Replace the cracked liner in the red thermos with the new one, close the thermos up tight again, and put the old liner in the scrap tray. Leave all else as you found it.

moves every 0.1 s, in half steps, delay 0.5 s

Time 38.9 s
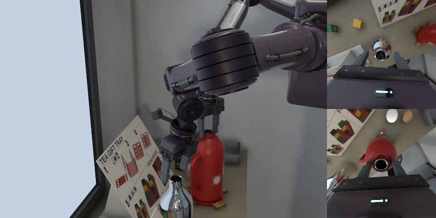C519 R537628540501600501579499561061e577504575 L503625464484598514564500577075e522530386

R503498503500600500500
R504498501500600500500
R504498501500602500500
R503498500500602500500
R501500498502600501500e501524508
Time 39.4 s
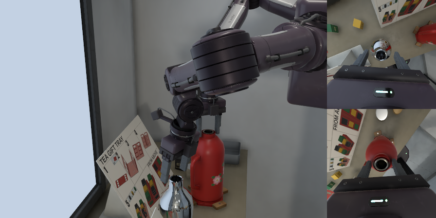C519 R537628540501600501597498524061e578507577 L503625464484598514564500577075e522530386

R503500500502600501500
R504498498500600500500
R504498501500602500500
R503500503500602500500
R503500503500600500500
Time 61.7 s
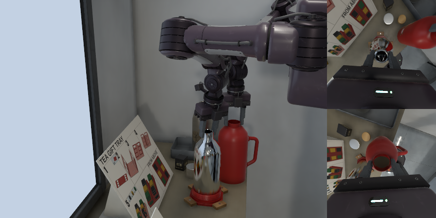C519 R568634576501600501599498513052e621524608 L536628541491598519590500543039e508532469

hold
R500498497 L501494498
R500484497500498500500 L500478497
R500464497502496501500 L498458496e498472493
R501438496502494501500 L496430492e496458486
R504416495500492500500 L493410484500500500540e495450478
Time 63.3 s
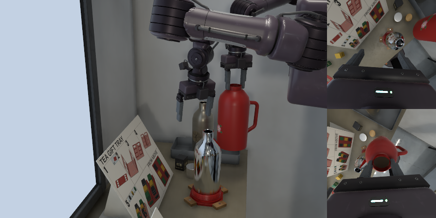C519 R566592575501600501596499528051e631506605 L520605523493599515590500543107e503518447

R437460423500486500500e433452437 L417494399491500498500e518506440
R429480416500486500500e419470441 L420494401494500498500e519504448
R435498418502488501500e418488449 L422492403494500498500
R446514430500488503500e428500459 L425490405493498496500
R464532452499490502500 L432490416493498499500
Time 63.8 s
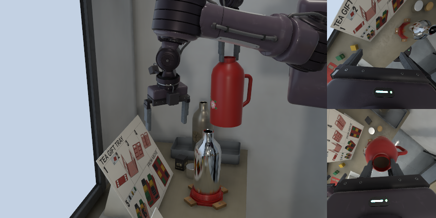C519 R556564563501600501591498541051e626483591 L496602496496599509590499543110e506514420

R481550476499490502500 L443490430494500501500
R496568492500490500500 L459492449494500501500
R506578499500490500500 L473494467496500499500
R507576501 L487496484
R503570500500498500500
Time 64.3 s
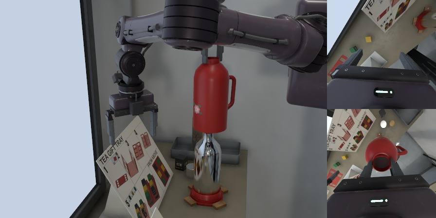C519 R538563542501600502586498551051e607476576 L473600469500600504590499544110e511516405

R503578500
R503592500
R505602504
R505602504 L504498501
R506594499
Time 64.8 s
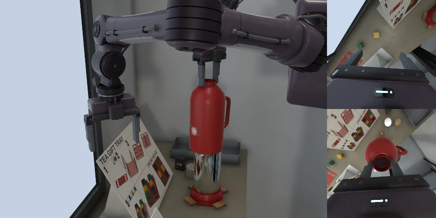C519 R536583540500600502582499558051e597483577 L464599459501600501590499543110e512516403

R508580496
R510558498
R507536501
R506516502
hold
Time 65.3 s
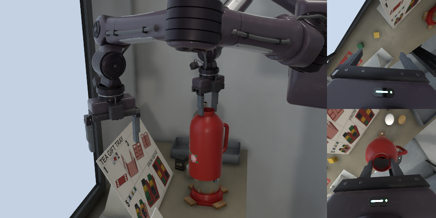C519 R536610540500600502582499558051e585496579 L464599459500600501590499543110e512516403

hold
hold
hold
R503496503 L504498501
R505496504 L506498505
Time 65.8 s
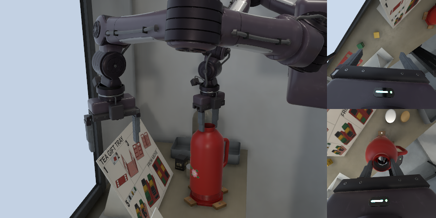C519 R536622539500600502582499558051e580505578 L464599459500600501590500543110e512516403

R506498505
R506498502
hold
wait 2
R505500497
R509502495
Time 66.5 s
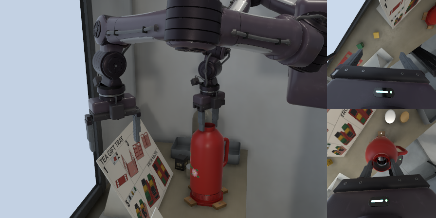C519 R537622540500600502582499558051e580504579 L464599459500600501590500544110e512516403

R508504496500504500500
R506502499500510500500
R503502503500518500500
R501502506500524500500
R499500507500526500500
R502498507500526500500
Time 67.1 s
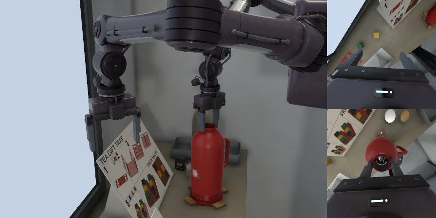C519 R537623539500600502582499558051e580505578 L464599459500600501590499543110e512516403

R503500505500522500500
R502500504502516501500
R502502504502512501500
R503502503502510501500
R505506504
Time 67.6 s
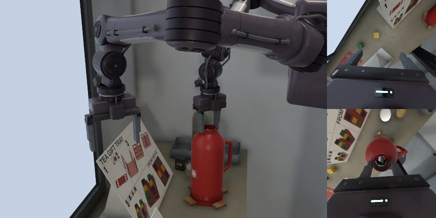C519 R537624540501600502590498543051e580507580 L464599459500600501590499543110e512516403

R503508503503502500500
R504508501
R504508501
R506508502
R506508502
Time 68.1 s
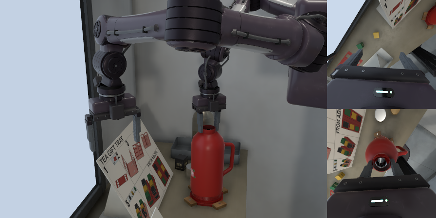C519 R537625541501600501596499528051e580509581 L465599459500600501590500543110e512516403

R504510501
R504498501
R505496504500500500500
hold
hold
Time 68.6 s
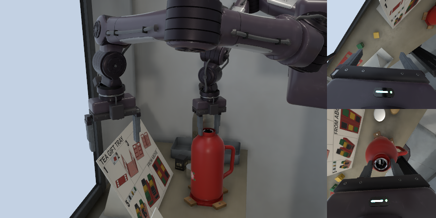C519 R537628541501600502596499527051e579511581 L464599459500600501590499543110e512516403

hold
hold
R503498503501524498500
R503498503501550498500
R503498503501576498500
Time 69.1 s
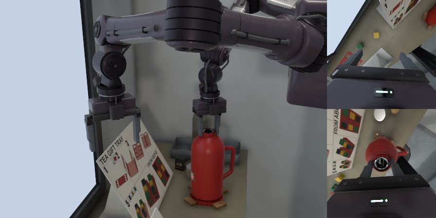C519 R537628541501600501596499527051e579511581 L464599459500600501590499543110e512516403

R503498503500598500500
R503498503500608500500
R503498503500608500500
R503498500502608501500
R503498500500608503500e504526508
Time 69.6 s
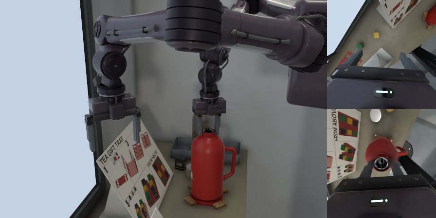C519 R537628541501600502600499509051e579513582 L464599459500600501590499543110e512516403

R502498501500608503500
R500498503500608503500
R502498501503608503500
R502498501503608503500
R503498503503608503500e504522508
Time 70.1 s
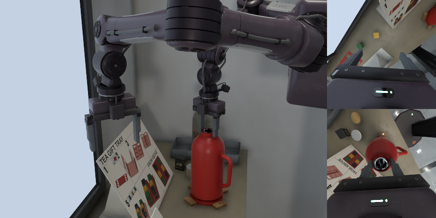C519 R538628540503600500562498421051e581522586 L464599459500600501590500543110e512516403

R504498501502608501500
R504498501502608501500e497508500
R504498501503608500500e497500495
R503498500501608498500e494506495
R504500501500608500500e494498498
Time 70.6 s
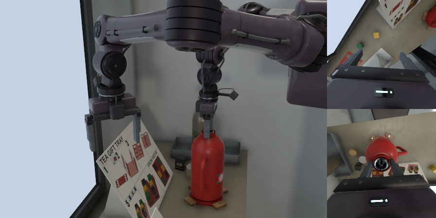C519 R537628539501600498464498407051e583530589 L464599459500600501590499543110e512516403

R504500501502608501500
R503500503500608500500e494496498
R503500503500608500500e495494496
R502500501502608501500e498498496
R502500501502608501500e495504496
